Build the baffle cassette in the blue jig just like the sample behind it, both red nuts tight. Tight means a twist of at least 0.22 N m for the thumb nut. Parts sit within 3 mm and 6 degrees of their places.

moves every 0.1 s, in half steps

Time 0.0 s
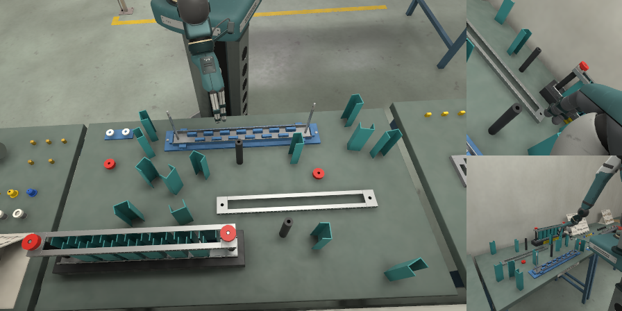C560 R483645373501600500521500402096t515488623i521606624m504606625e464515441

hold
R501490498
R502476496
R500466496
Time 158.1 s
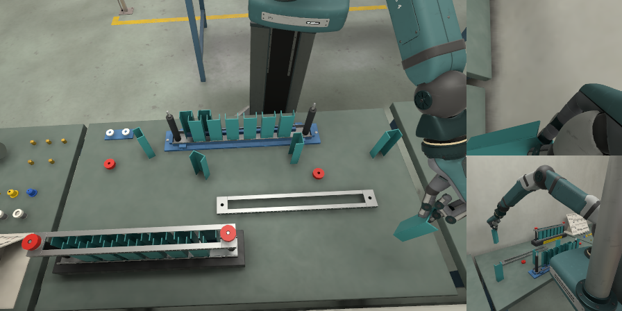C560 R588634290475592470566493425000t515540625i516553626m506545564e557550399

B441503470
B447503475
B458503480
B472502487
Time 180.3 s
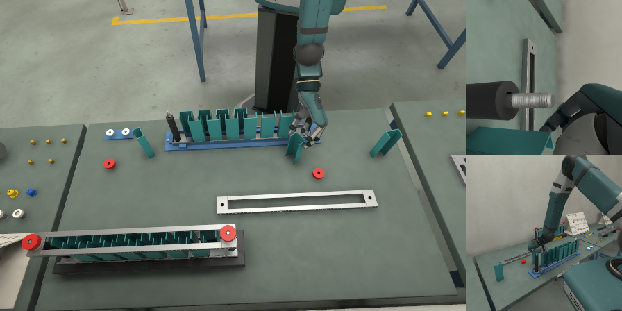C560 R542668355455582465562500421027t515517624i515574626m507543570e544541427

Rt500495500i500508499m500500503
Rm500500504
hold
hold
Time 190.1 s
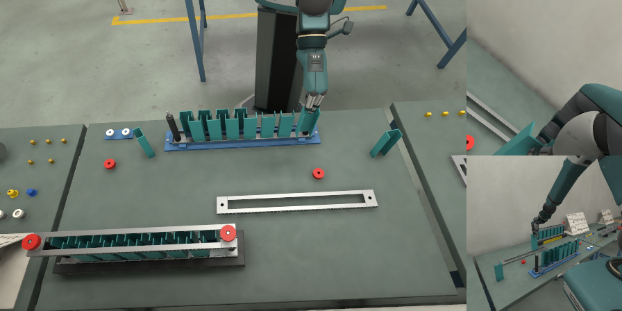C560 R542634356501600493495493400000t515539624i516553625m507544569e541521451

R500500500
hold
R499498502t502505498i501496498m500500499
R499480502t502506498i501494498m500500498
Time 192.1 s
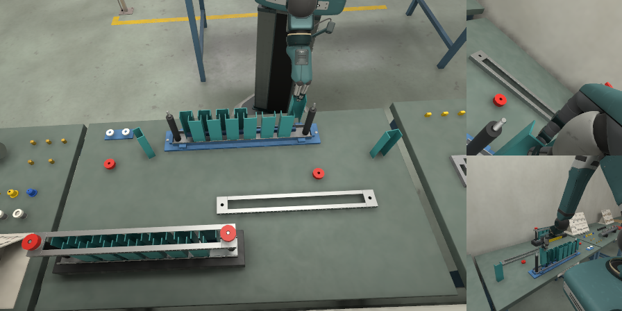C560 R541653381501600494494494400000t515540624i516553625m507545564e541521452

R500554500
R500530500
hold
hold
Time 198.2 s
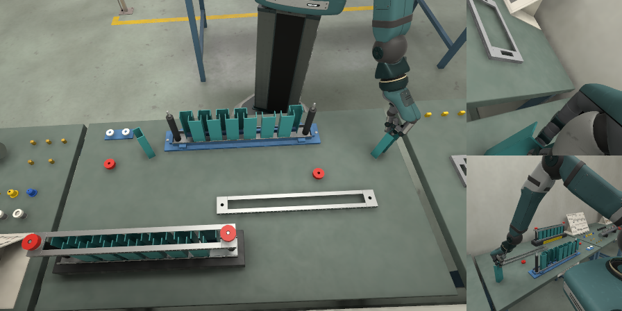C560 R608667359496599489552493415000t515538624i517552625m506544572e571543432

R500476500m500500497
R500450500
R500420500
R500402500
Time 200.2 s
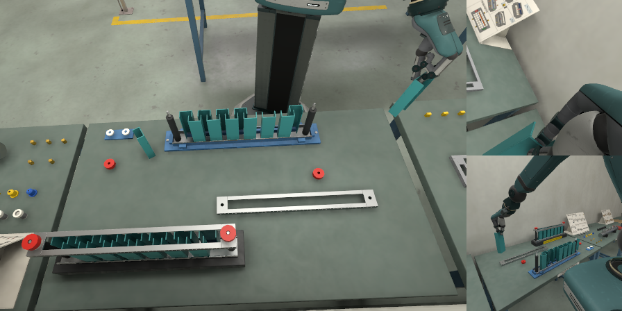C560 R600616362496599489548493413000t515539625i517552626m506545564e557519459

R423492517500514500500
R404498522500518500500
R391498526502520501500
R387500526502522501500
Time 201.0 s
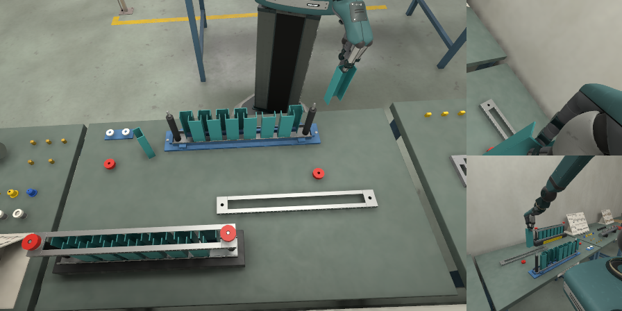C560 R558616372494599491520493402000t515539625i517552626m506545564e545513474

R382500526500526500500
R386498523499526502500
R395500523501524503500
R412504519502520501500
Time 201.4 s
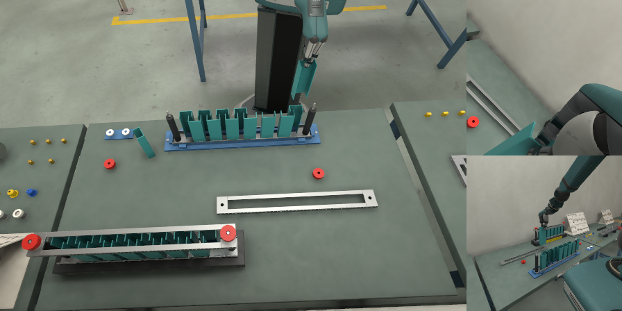C560 R538616377493599492502493400000t515539625i517552626m506545564e542512479

R428514515502516501500
R445534512499512502500
R459554509499510502500
R474576506
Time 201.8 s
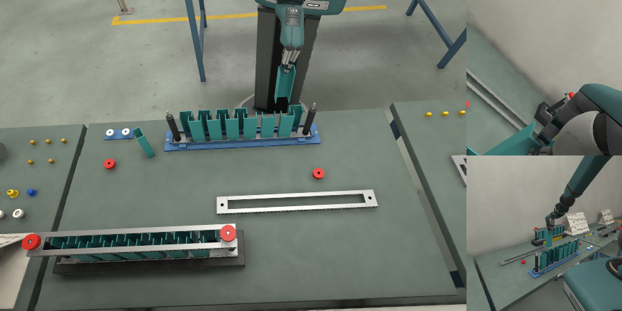C560 R528624379492599493494493400000t515539625i517552626m506545564e540513476

R486588503
R493594501500502500500
R496594500
R497592501
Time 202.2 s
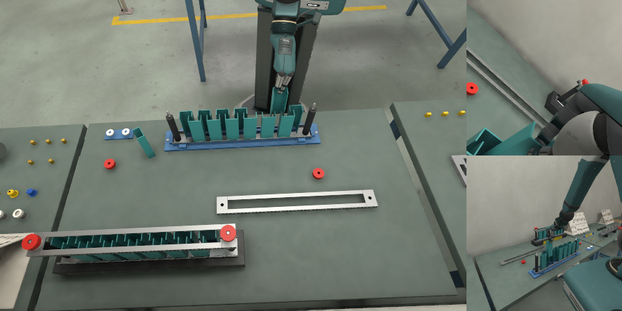C560 R527644380492599494493493401000t515539625i517552626m506545564e537517460

R500588500
R500574500
R500554500
R499528502
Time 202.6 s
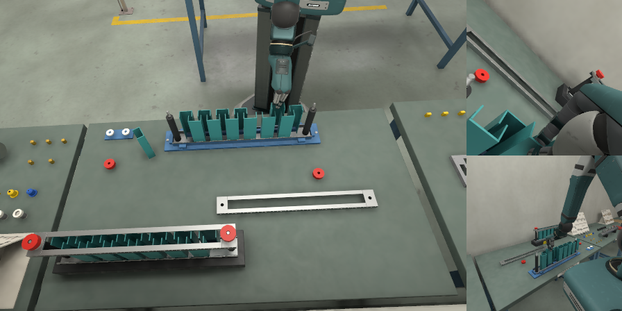C560 R527658380492599494493493401000t515539625i517552626m506545564e535525446

Rt502508497i501494498m500500499
hold
hold
R503500499500498500500
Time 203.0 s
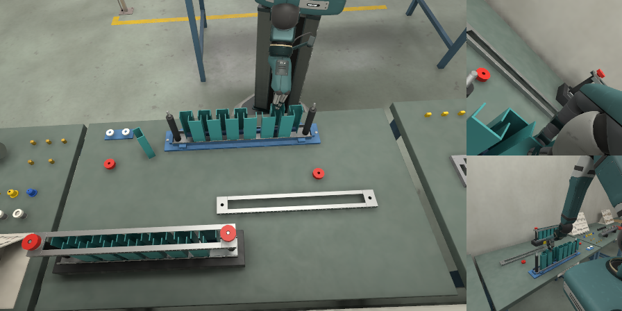C560 R527658380492599493493493401000t515539624i516552626m506545563e535526445

R504502500
R504510502
R501516503
R501518503
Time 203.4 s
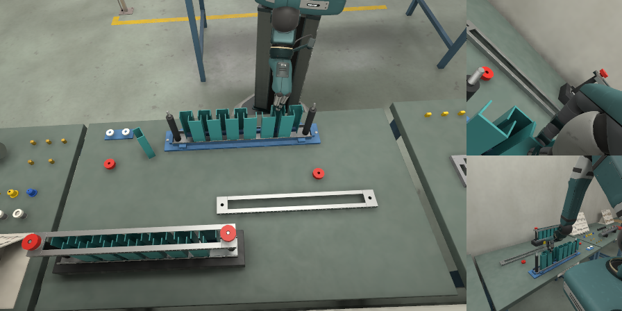C560 R527660380492599493494493400000t515539624i517552626m506545563e535527443

R501518503
R501516509
R499512513
hold
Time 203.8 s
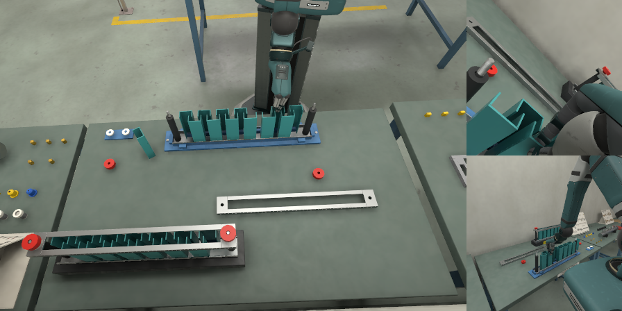C560 R527663381491599493493493400000t515539624i517552626m506545563e534529441

hold
R500500500
hold
Rt502506498i501495498
R500500504500500500500t500502499i500498499
R500500506t500499500i500501500
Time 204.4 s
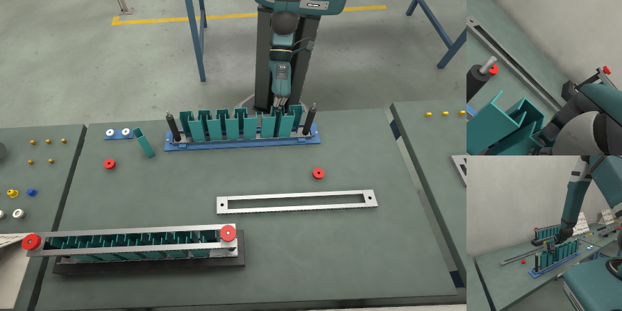C560 R527664382491599493493493400000t515539624i517552626m506545563e534529441

Rt500497500i500503500
Rt500495500i499505500
Rt500493500i499509500m500500502
Rt500497500i499507500m500499507
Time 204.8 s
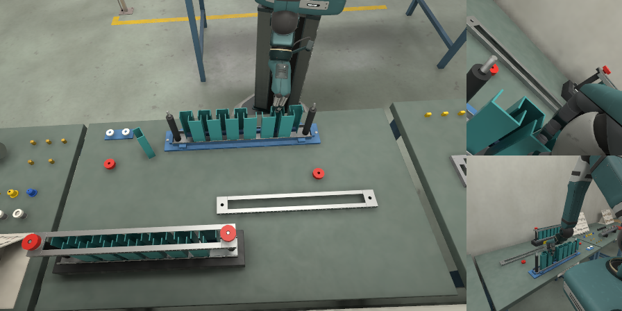C560 R527664383491599493493493400004t515533624i516559625m506545564e534529441

Ri499504500m500499505
R500494500t500499500i499503500
R500472500m500499504
R494452500i500501500
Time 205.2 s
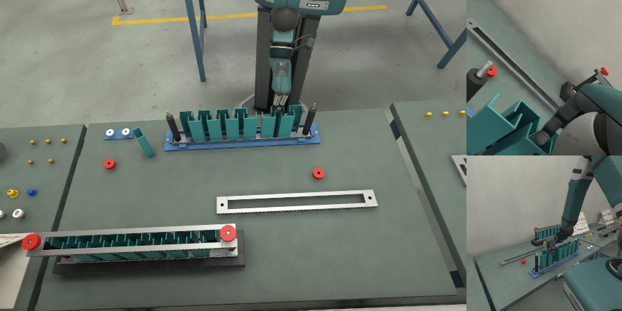C560 R527660382491599493493493400006t515532624i515563625m506543571e535527443

R475444498500506500500
R449448492499510502500m500500502
R419460485501516503500m500501502
R397472482501520503500
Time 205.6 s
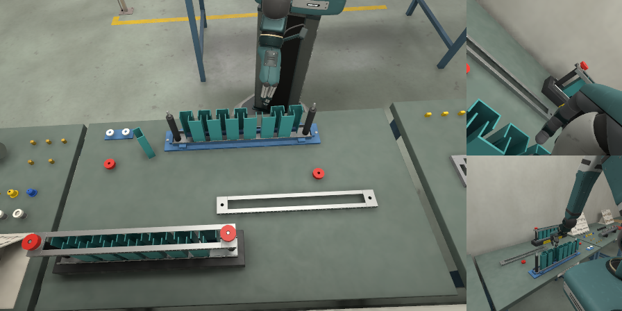C560 R516651380490599494485493401006t515531624i515563626m506543573e533522452

R384480481501522503500
R380488482500520504500
R377494483502518505500
R379498484502518505500
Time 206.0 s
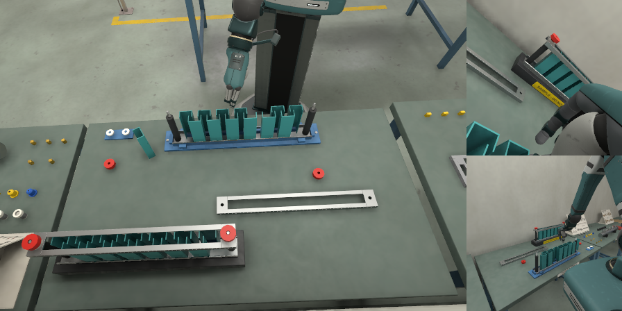C560 R492648376487599497472493404007t515531624i515563626m506543574e525524451

R379498484500518504500
R377500483500516504500
R377500483500514504500
R379502484500514504500
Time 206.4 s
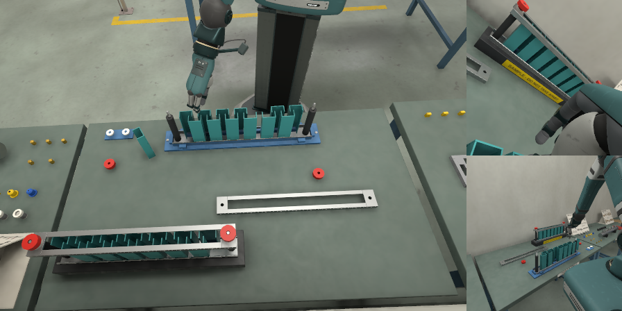C560 R468648372484599499461493408007t515531624i515563626m506544574e515529448

R379502484500514504500
R379504484502512505500
R379508484502510505500
R381514482500510504500
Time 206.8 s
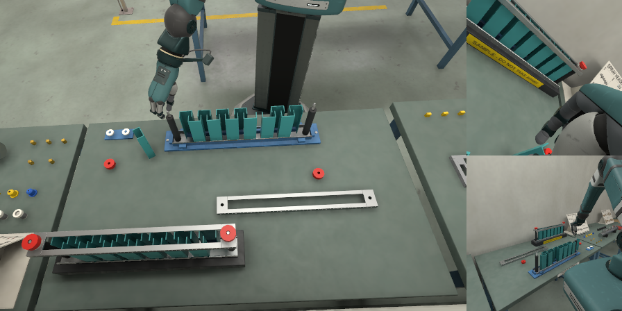C560 R443649368482598502454494412007t515531624i515563626m506544574e505537445

R387522485500510504500
R397530487500508504500
R424540490
R455542494501502503500
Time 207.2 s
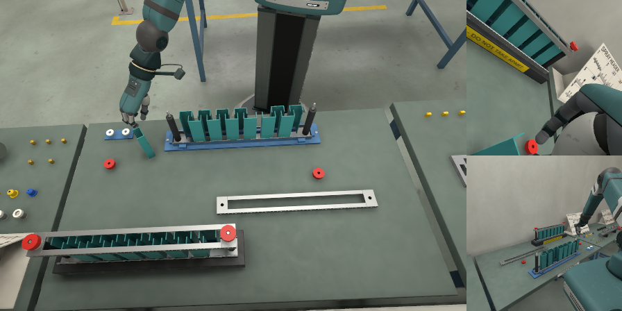C560 R425656366481598504450494414007t515531624i515563626m506544574e495549441

R482528497
R494510500
hold
hold
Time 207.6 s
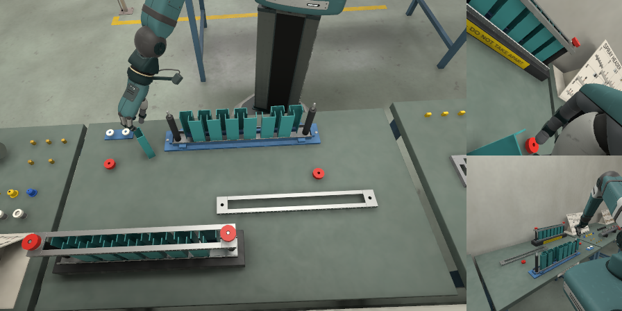C560 R424658366480598504450493414007t515531624i515563626m506544574e493552440

R500520500
R500538500498502499500
R502546501
R500538500t500504500i500495500
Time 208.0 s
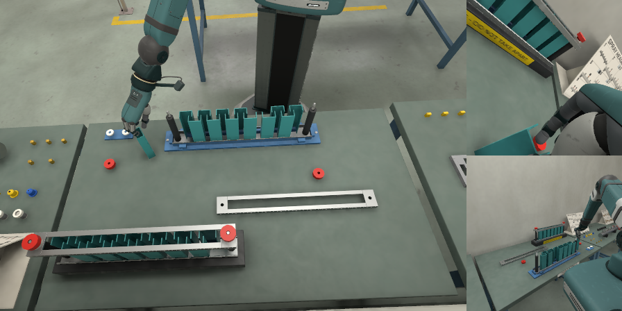C560 R424665366481598504449493414006t515531624i515563626m506544574e491555438

R503524497499498502500
R505508493t500504500i500494500
Rt500504500i501494500
R502500496t500504500i501494500
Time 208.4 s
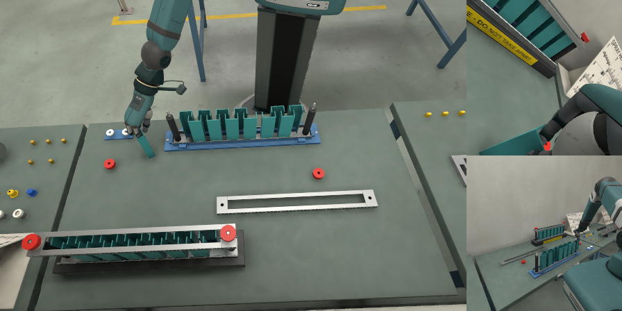C560 R424667365480598503450492414000t515536624i516556626m506544574e491557437

Rt500504500i501494499
Rt501500500i500497499
Rt501503499i501495498m500500499
Rm500500497
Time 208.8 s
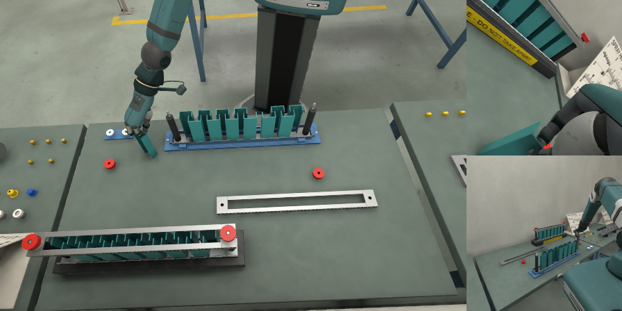C560 R424667364480598503450492414000t515537624i517552625m506544573e491558437

Rt500505498
R500496500m500500497
R500476500t500504499m500500497
R500450500
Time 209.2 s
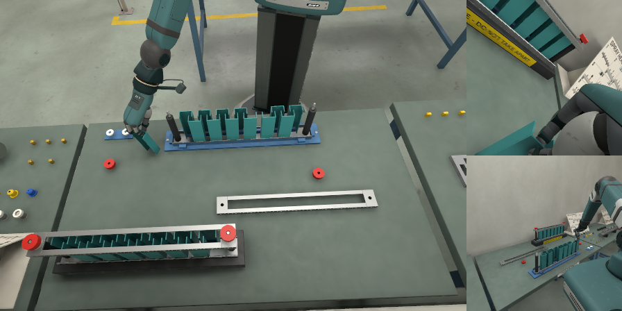C560 R424664364480598503450492414000t515538624i517552625m506544569e491557437

R500420500
R502402501
R502394501
R500398500
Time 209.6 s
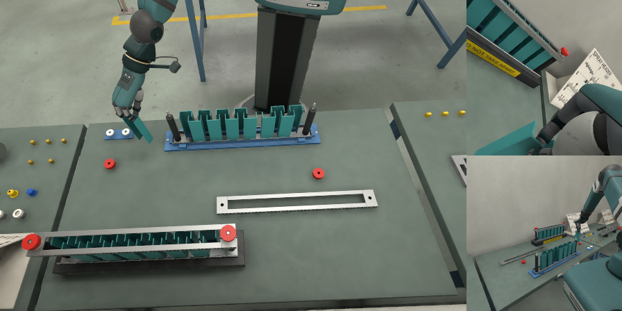C560 R425647364480598503450492414000t515538624i517552625m506544569e496546442

R499418502
R499440502
R500468500
hold
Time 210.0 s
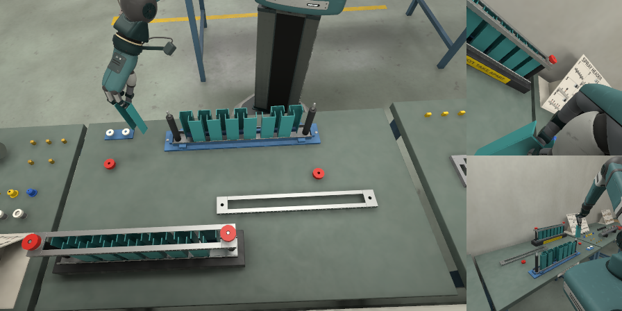C560 R425634365480598503450492414000t515538624i517552625m506544569e499540446

hold
hold
R502478501t501505498i500496499m500500499
R504456502t502507498i501494498m500500498
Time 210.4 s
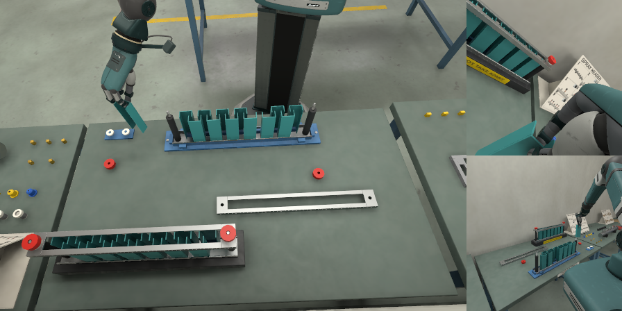C560 R425631365480598503450492414000t515539624i517552625m506544568e499540446

R512450503500498500500m500500497
R523462503m500500497
R537480505501496498500
R553492509501494498500m500501498
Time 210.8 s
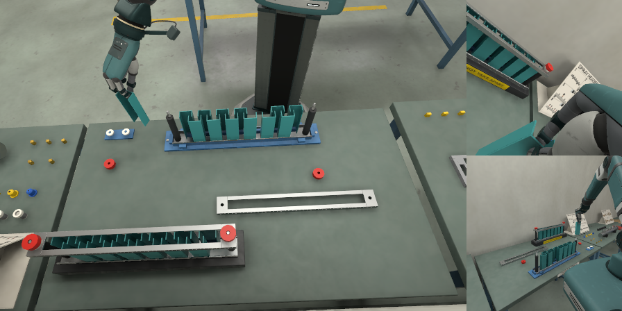C560 R429625365480598503451493413000t516539624i517552625m506544565e503535449

R575496512500492500500
R595498516500490500500
R608500517500488500500
R612500517501486498500
